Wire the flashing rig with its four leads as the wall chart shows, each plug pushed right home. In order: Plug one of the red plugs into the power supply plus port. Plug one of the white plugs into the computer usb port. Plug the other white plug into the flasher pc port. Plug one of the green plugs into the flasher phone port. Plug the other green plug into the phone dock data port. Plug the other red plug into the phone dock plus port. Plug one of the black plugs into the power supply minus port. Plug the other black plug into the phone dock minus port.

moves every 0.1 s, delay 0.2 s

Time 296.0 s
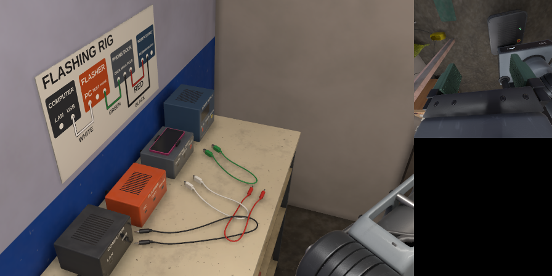C534 R530629309500600500517500598094e600572357

hold
B500500498
B500500494
B500500487
B500500480
B500500474
R500500501 B500500468
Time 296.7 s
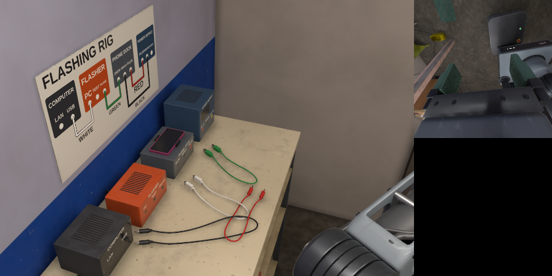C534 R529629312500600500521500598094e600572358

B500500462
B500500456
B500500451
B500500445
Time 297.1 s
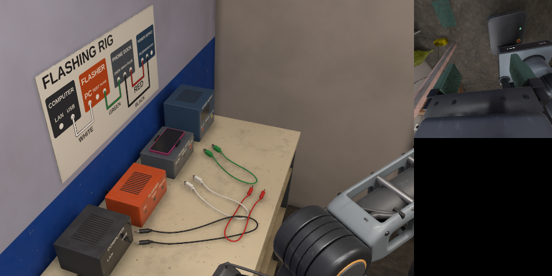C534 R524629322500600500531500595094e600572360

B500500441
B500500436
R499500501 B500500431
B500500427
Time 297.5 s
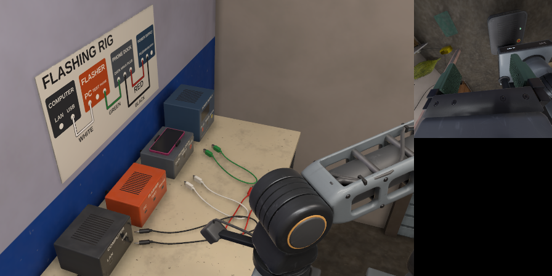C534 R519629339500600500547500588094e600572364

B500500424
B500500421
B500500418
B500500415
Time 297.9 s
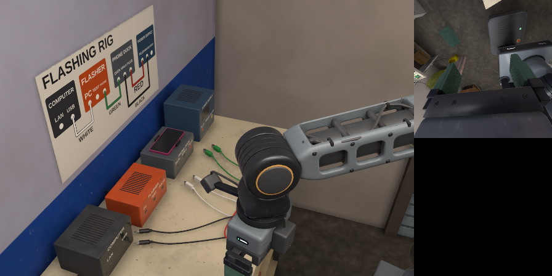C534 R517629359500600500563500578094e601572369

B500500414
B500500412
B500500411
B500500411
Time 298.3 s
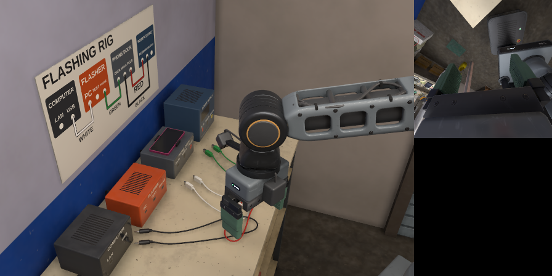C534 R520629385500600500580500560094e604572373

B500500412
B500500412
B500500413
B500500415
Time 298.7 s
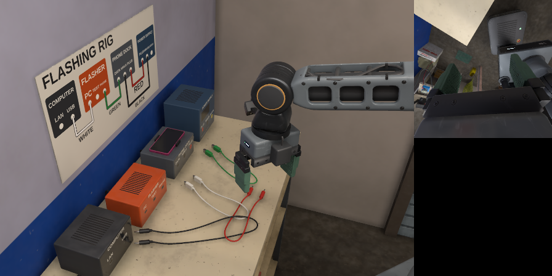C534 R530629410500600500593500538094e608572377

B500500417
B500500419
B500500422
B500500426
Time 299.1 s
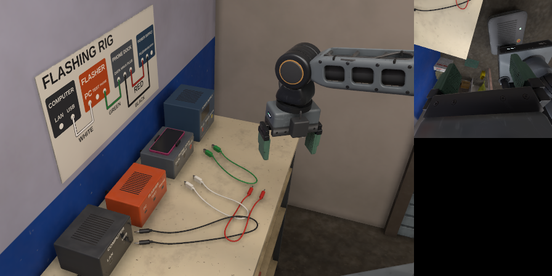C534 R546629431500600500599500514094e613572380

B500500430
B500500434
B500500438
B500500443
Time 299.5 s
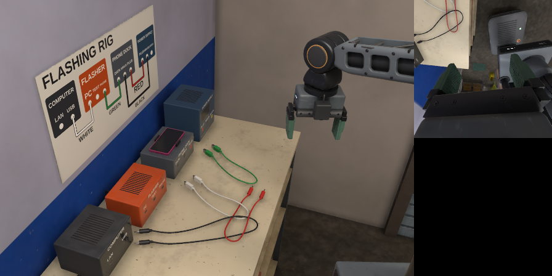C534 R563629446500600500600500492094e618572381

R500500499 B500500449
B500500454
B500500460
B500500466
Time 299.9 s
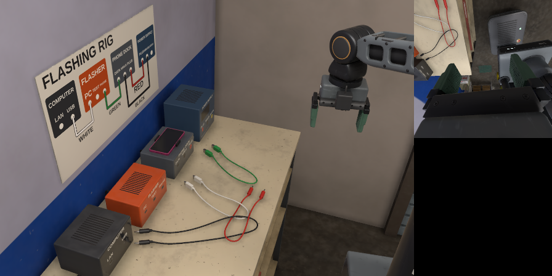C534 R578629454500600500597500476094e621572381

B500500471
R499500500 B500500477
B500500484
B500500491
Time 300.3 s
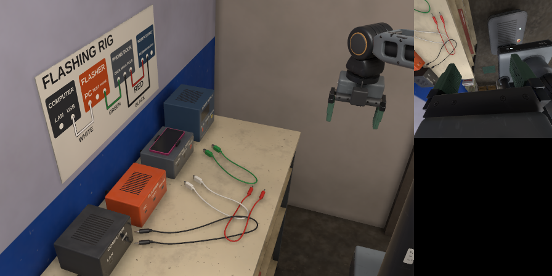C534 R588629458500600500594500466094e623572381

B501500497
B508500500
B520500501
B533500501
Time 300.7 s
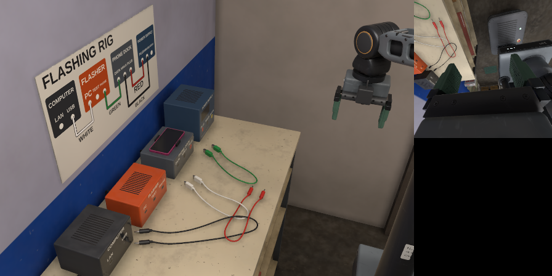C534 R589629459500600500593500464094e624572382

B544500500
B552500500
B559500500
B564500500
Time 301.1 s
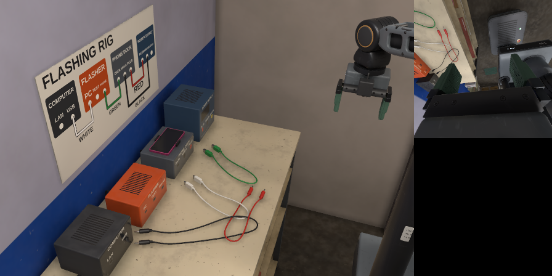C534 R595629475500600500593500464094e630572398

B566500500
B566500500
B563500500
B557500500
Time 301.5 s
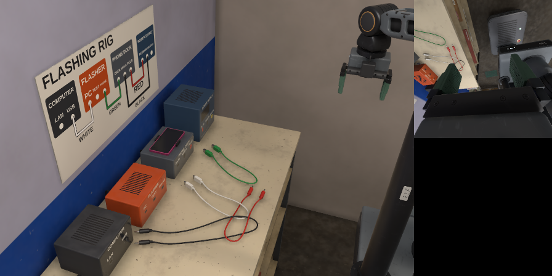C534 R605629501500600500593500464094e640572424

B550500500
B540500500
B527500500
B515500500
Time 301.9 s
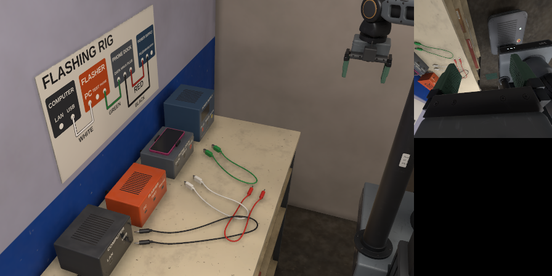C534 R613629522500600500593500464094e647572444

B505500502
B501500506
B501500513
R500500500 B502500521
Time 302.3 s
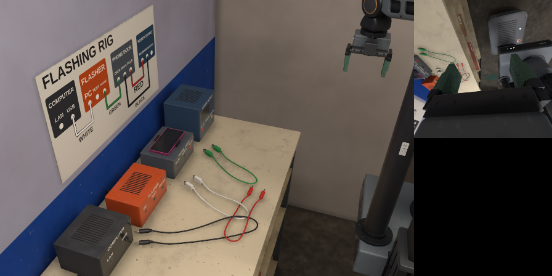C534 R614629525500600500594500465094e648572448

B503500528
R499499499 B504500535
B505500541
B506500548
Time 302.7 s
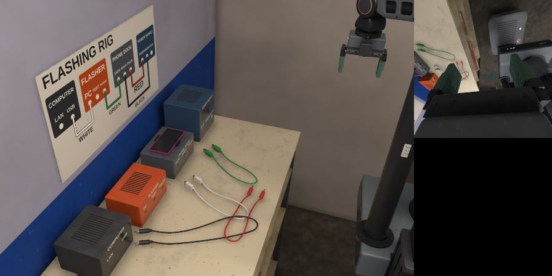C534 R608629523500600500596500471094e647572449

B506500553
B507501559
B508501563
B508501568
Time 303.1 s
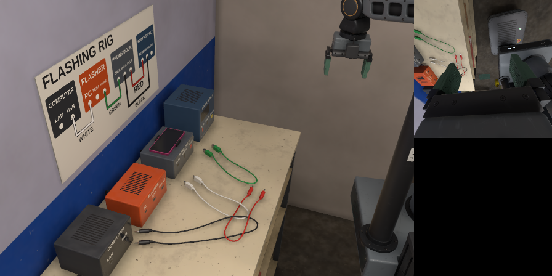C534 R595629519500600500599500485094e644572451

B509501571
R499500499 B509501575
B510501578
B510501582
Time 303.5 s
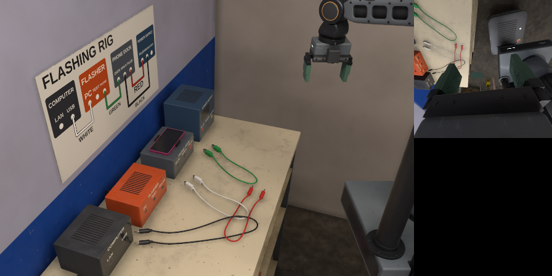C534 R578629510500600500600500505094e640572454

B510501585
B510501587
B511501586
B511501587
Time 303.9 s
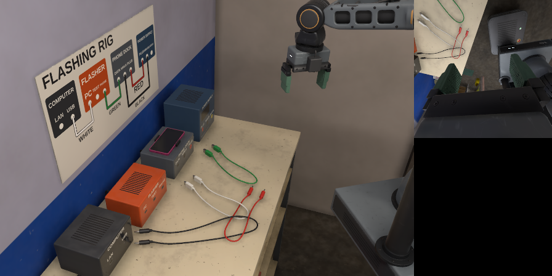C534 R560629495500600500596500529094e634572456

B510501586
B510501586
B510501586
B510501582
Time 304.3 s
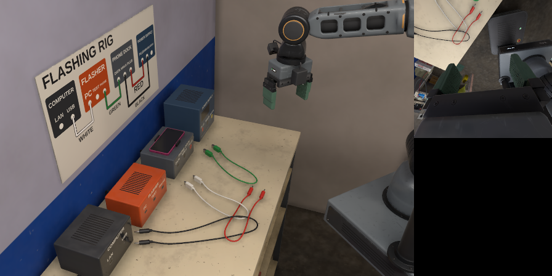C534 R545629472500600500583500555094e628572456

B510501580
B510501577
B509501573
B508501570
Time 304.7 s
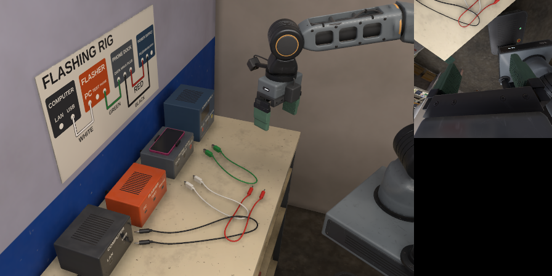C534 R539629454500600500570500572094e622572455

B508501565
B507501560
R500500501 B507501555
B506501549
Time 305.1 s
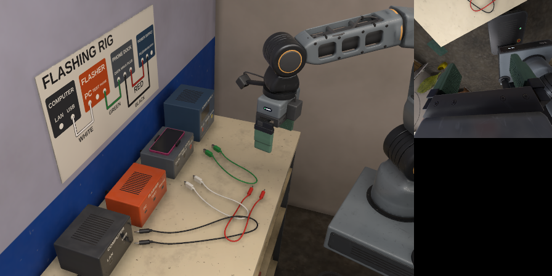C534 R536629433500600500552500585094e618572453

B505501544
B504501536
B503501530
B503501524
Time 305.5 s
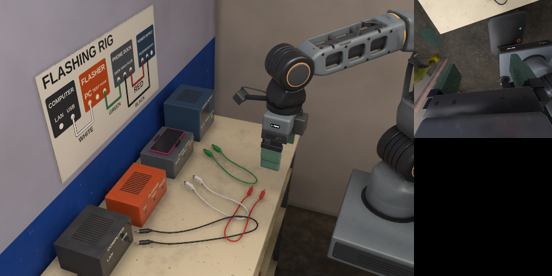C534 R537629421500600500541500591094e616572451

R500500501 B502501517
B501501510
B502501503
B511501500
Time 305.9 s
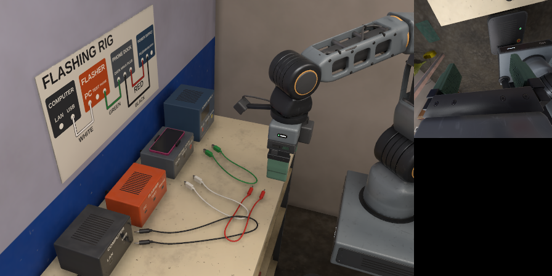C534 R537629416500600500536500593094e615572451

B520501499
R497501501 B522500496
B513500493
hold
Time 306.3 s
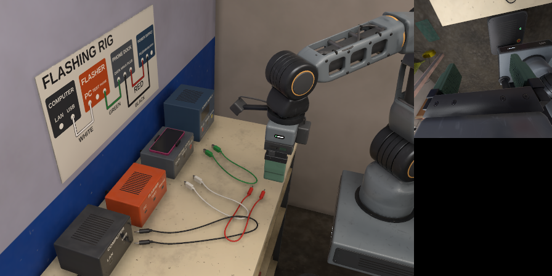C534 R533629417500600500534500594094e608572453

hold
hold
hold
hold
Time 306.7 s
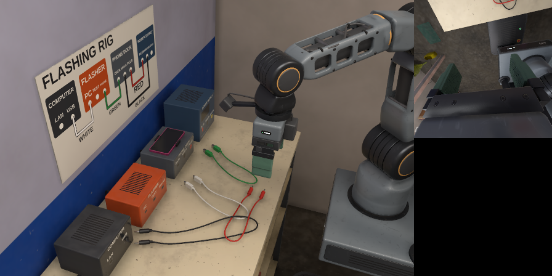C534 R530629419500600500536500593094e608572453

hold
hold
hold
R500505504500502500496
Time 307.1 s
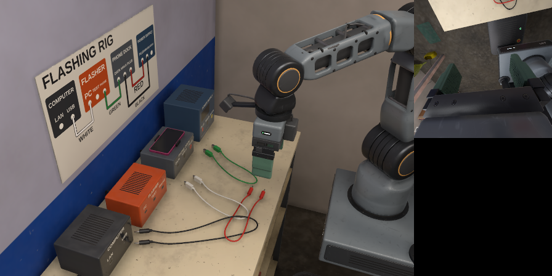C534 R530629419500600500536500593094e608572453

R499511508501504501491
R499519515501507501500
R499527522501509502487
R498534527502511502500
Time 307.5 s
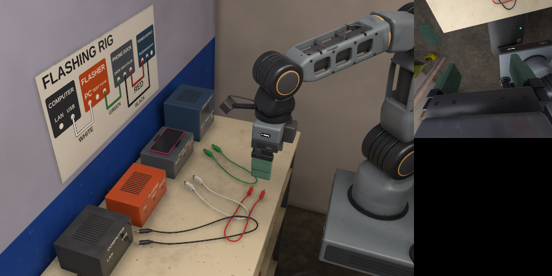C534 R530632421499600501539500592094e608572454

R498537529502513503490
R498537529502514503500
R498537530502513503496
R498537530502513503500
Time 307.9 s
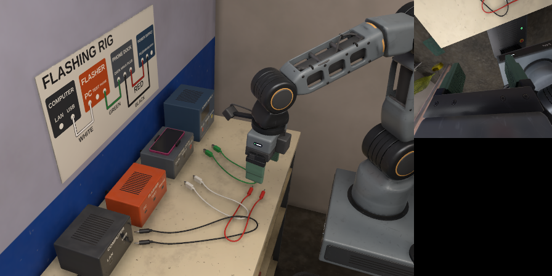C534 R530647432496600503555499584077e609572455

R498538529502514502497
R498539530502514502500
R498538530502513503500
R498534527502512503500
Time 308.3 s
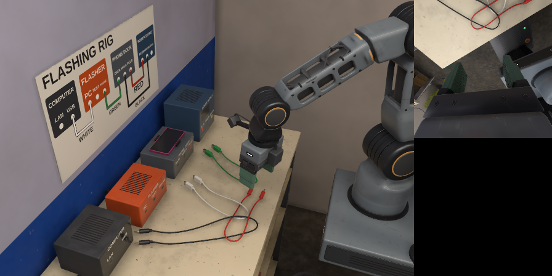C534 R529663445494600507570499571070e604572455

R498528522502510502500
R498519516502507502500
R499511510501504501500
R500505504
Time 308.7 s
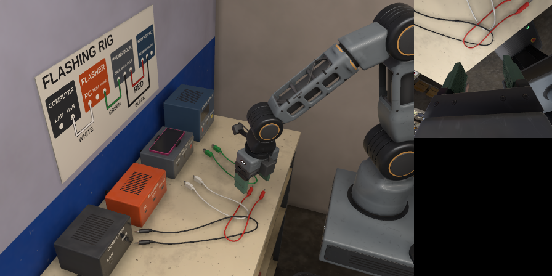C534 R528677456492599511581500558070e597574455

hold
hold
hold
R501501502501502500495
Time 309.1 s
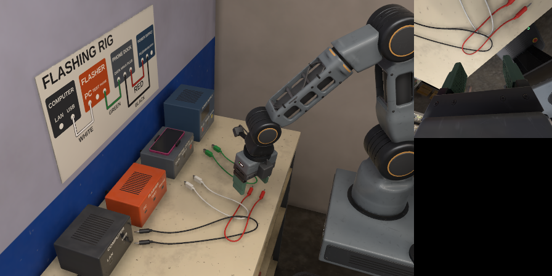C534 R528678457492599511582500557070e596574455

R502504505501505500489
R503508509502508500500
R505511513503511501484
R506514516503514501500
R507515517503516501488
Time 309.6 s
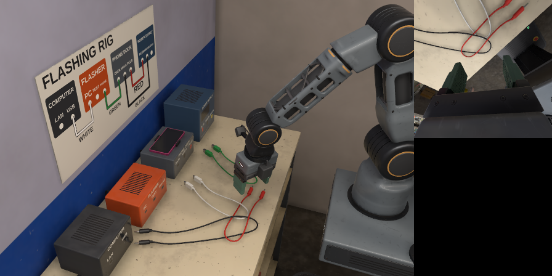C534 R529681461493599515588499548060e595574456

R507516518504516500500
R507516517504516500495
R507515517504516500500
R507515517504516501494
